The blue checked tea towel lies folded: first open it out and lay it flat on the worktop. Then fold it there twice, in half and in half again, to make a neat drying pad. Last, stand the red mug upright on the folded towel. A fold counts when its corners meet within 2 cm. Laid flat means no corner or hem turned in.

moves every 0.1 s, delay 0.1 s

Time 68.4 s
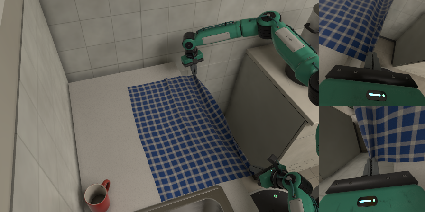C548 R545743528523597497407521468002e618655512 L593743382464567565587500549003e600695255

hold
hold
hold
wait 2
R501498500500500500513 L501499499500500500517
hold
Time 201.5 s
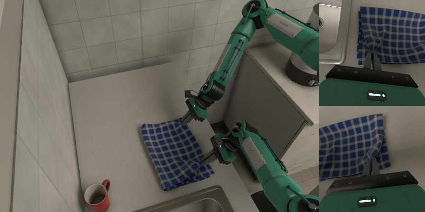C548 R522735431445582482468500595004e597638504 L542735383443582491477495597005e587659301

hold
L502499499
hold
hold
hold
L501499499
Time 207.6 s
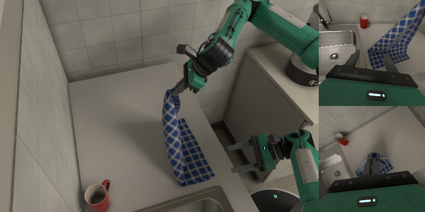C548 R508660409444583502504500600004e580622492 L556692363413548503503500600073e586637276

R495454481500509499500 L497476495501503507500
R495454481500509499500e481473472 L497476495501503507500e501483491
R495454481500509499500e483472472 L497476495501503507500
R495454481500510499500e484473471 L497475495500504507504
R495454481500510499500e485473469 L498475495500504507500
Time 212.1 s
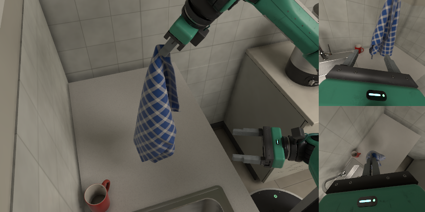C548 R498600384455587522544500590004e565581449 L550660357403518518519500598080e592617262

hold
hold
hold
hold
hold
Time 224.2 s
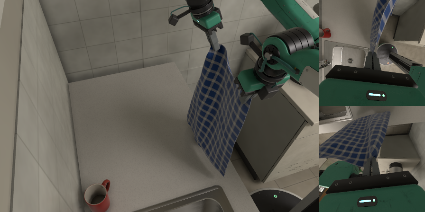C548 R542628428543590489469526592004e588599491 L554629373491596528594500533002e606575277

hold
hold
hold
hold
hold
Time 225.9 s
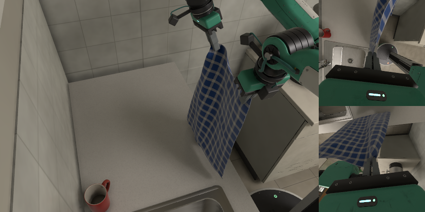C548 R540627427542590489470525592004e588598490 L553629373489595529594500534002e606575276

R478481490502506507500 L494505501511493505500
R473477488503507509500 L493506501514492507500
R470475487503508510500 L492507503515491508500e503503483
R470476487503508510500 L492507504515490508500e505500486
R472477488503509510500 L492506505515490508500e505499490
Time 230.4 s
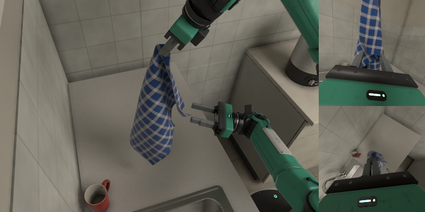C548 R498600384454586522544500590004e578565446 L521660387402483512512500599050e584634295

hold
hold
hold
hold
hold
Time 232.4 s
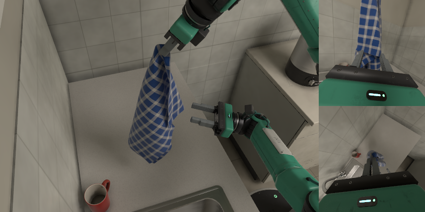C548 R498600384454586522544500590004e578565446 L521660387402483512512500599050e584635295

hold
hold
hold
hold
hold
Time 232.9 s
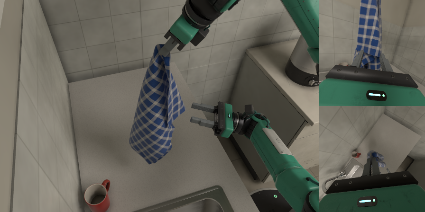C548 R498600384454586522544500590004e578565446 L521660387402483512512500599050e584635295

hold
hold
hold
hold
hold
hold
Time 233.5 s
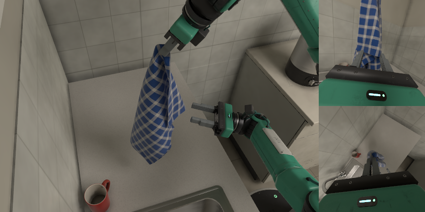C548 R498600384454586522544500590004e578565446 L521660387402483512512500599050e584635295

R502498499500501499500 L503499499
R501498499499505498500 L506501498
R500497499497508497500 L510504496
R499496499495512496500 L514507494
R499494500494516495500 L517508494500499500500
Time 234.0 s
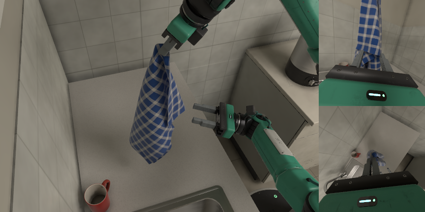C548 R498599384459588523551501586004e576565443 L524662386402483512512500599050e584636294

R499494501494518495500 L519509494
R498494500494518495500 L519509494e501514494
R498495500493517495500 L519509494e501519492
R498494500493517494500e492504482 L519510494e501518494
R499494500494517494500e492504482 L519510493e501515495
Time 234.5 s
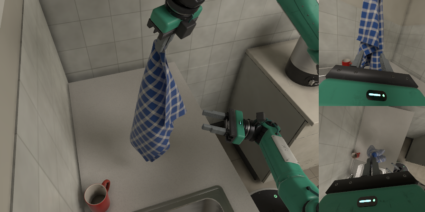C548 R496597385476595522575504566004e573567436 L533667383402483511512500599050e584643291

R499493500494518495500e491502483 L519508494500499501500e502517494
R499495500493517495500e491506486 L518510495e503525493
R499494501492517496500e492506488 L515511495e503521494
R501494501492518498500 L511512495e503516496
R502495501492518499500 L508513496e504518496
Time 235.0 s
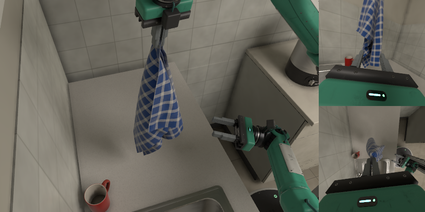C548 R494595385491598516591502542004e570567431 L540672381402482511511500599050e585651289

R503493501492517500500 L506513497
R503494501492517501500 L504514497500500500503
R504494501492518501500 L503514498e504517496
R503494502491518501500 L503515498e507525494
R503494501491518501500 L503515497e507523495
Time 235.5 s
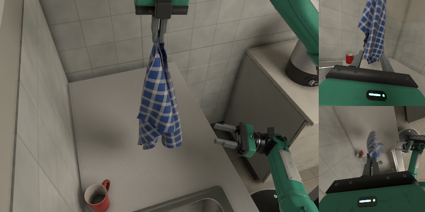C548 R494592386495600503600505507004e571568435 L542681380402482510511500599053e588662287

R503494501492517501500 L503514497e505514497
R504494501492517501500 L503514497e503509500
R503494501491517501500 L503514497e503509500
R503494501491517501500 L503515498e503509500
R503494501492518501500 L503515498e502506501
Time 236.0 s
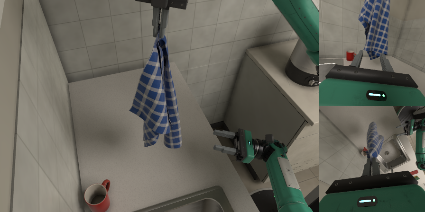C548 R495590387493599491597505478004e573568440 L543688378402482510510500599053e590667286

R504494501492518501500 L503514497e503508500
R504494501492517501500 L504513497e506515497
R503494501493514501500 L503512497e508519495
R503496500495511501500 L502508499e507516496
R502497500497506501500 L502504499e505510496
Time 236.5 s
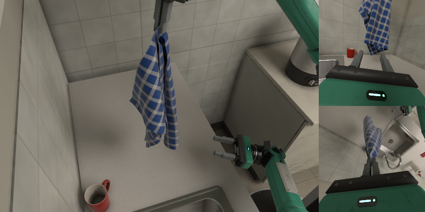C548 R495587388487597479585501448004e576567447 L544697378402483510510501599053e593675285

L502501499e502503499
hold
hold
R502499499500501500500
hold
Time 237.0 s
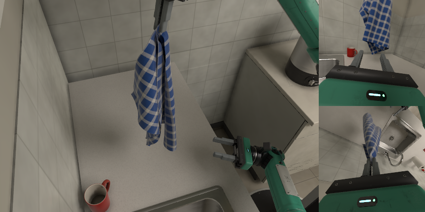C548 R495587388485597478584500445004e577567448 L544698377402482510510501599053e593676285

hold
hold
hold
hold
hold
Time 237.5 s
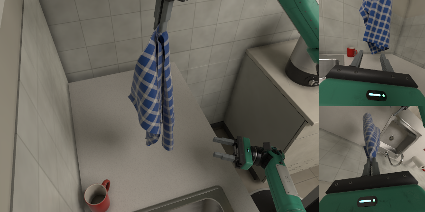C548 R495587389485597478583500445004e577567448 L544697377402482510510501599053e593676285

hold
hold
hold
hold
hold
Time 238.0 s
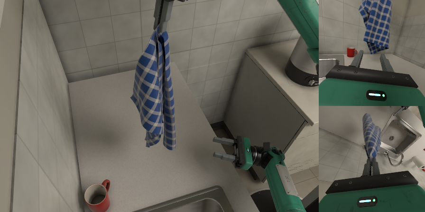C548 R495587389485597478583500445004e577567448 L544697377402482510510501599053e593676285

hold
hold
hold
hold
hold
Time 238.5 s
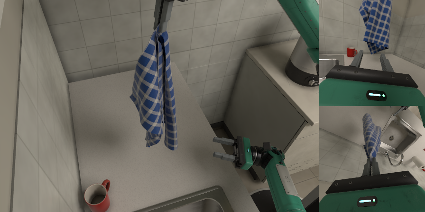C548 R495587388485597478583500445004e577567448 L544697377402482510510501599053e593676285

hold
hold
hold
hold
hold
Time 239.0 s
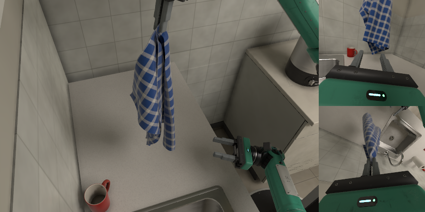C548 R495587388485597478583500445004e577567448 L544698377402483510510501599053e593676285

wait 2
L500498499499500501500
L496495497495500504500e500500498
L489492496488499510500e500499496
L483488493481497516500e499497496
L478485492473495522500e499497495
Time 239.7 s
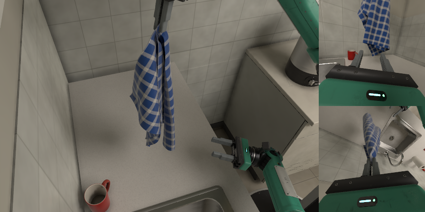C548 R495587389485597478583500445004e577567448 L542696377403477511509509599053e593675284

L476483491466493527500e500497492
L475483489460491531500e500496490
L477485489455488535500e499494490
L478489488451485538500e499494490
L481495489450483540500e499494490
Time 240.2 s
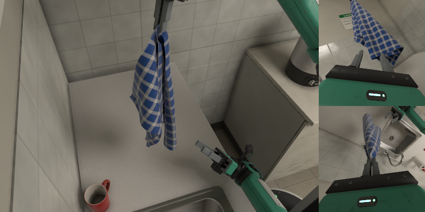C548 R495587388485597478583500445004e577567448 L527688371424441528470570565053e593672279

L482502488450481542500e499494492
L484509487452481541500e500494491
L484513485455482540500e500494491
L486518484459484537500e500495492
L487519483464487533500e500496493
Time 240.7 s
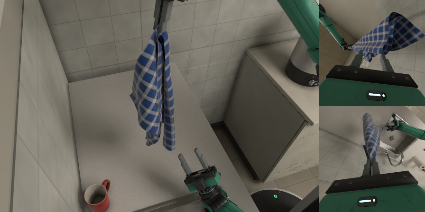C548 R495587388485597478583500445004e577567448 L517692364454439565413547484053e593669274

L488517484471490527500e500496496
L491513487479492520500e500498498
L495508492487495513500e500499501
L499503496494498506500e500501502
hold
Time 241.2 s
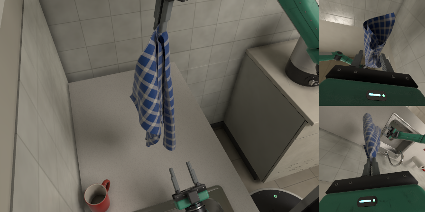C548 R495587388485597478583500445004e577567448 L512699358464454581409500460053e593667272

hold
hold
hold
hold
hold
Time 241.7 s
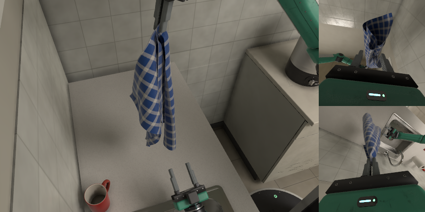C548 R495587388485597478583500445004e577567448 L512699358464455581409500460053e593667271

hold
L501494505500496500500
L499489511500492500500
L498484518500488500500
L496482523500486501500
L493482524500490501500
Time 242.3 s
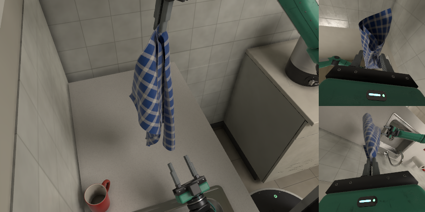C548 R495587388485597478583500445004e577567448 L510695364454455576415500448053e593667270

L490484521500496500500
L488485519
L488487518
L490488516
L494491512
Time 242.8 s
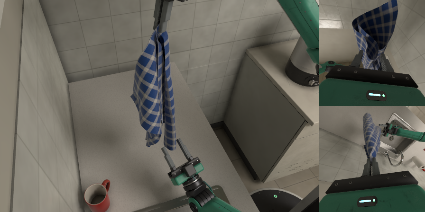C548 R495587389485597478583500445004e577567448 L504688375449455573418500443053e591666278

L498494506
hold
hold
L502499498500500500492
L502499499
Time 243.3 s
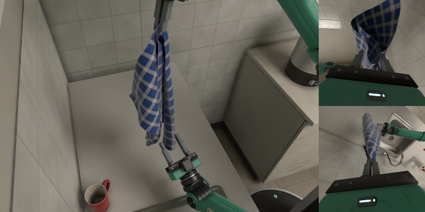C548 R495587388485597478583500445004e577567448 L502686377449455573418500443045e590666281

hold
hold
L502499499500500500475
hold
hold
hold
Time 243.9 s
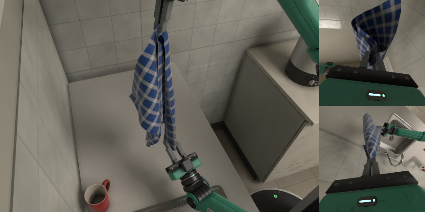C548 R495587389485597478583500445004e577567448 L502686377449455573418500443020e590666281

L502498499500500501490
L502498500500500501490
L502499500500500500495
L501499499500500500495
hold
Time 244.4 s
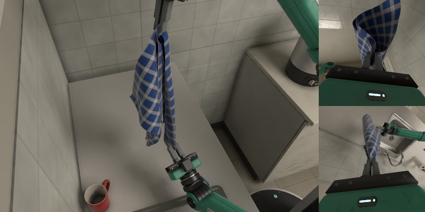C548 R495587389485597478583500445004e577567448 L502686377449455573418500443003e590666281

hold
hold
hold
hold
hold
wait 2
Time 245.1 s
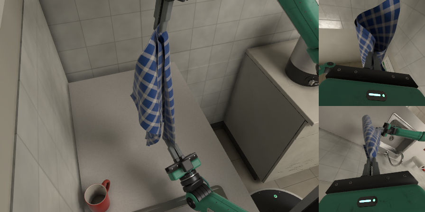C548 R495587388485597478583500445004e577567448 L502686377449455573418500443003e590666281

hold
hold
hold
hold
hold
hold
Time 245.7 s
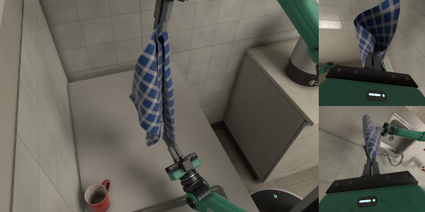C548 R495587388485597478583500445004e577567448 L502686377449455573418500443003e590666281

hold
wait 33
R501500511 L511496501497498497500
R498502525501501502500 L521492503494495494500e501489474
R496503541501502503500 L531487505490493492500
R496504550501503503500 L538484509487493490500
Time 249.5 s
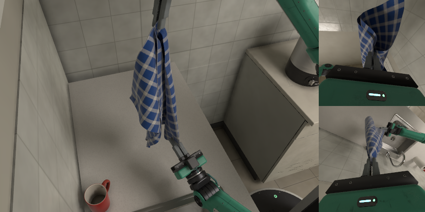C548 R494588395484596479583502444004e577568452 L507685378443462573421501439003e591664275

R494506554501503503500 L541482510487494488500e507488467
R492509552501503503500 L541481512487496487500e501474478
R490512549501503503500e500518522 L538481514489498486500e493456492
R489515547501503503500 L535482515490500484500e489442504
R488518544502502503500e495524519 L533483517492502482500e490436510
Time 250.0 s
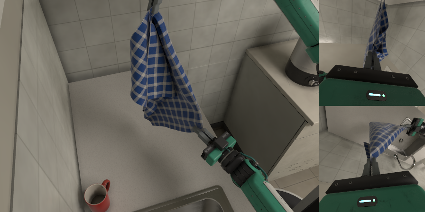C548 R488595425477596481580507440004e581578469 L529674386433496574426507433003e591645262

R489521541501502503500 L532484518493503481500
R490524536501502502500 L530486519495503481500
R491527533501502502500 L529488519497502481500
R492530530501502502500 L528489519498502480500
R493533529501502503500e499527518 L526490519499503480500
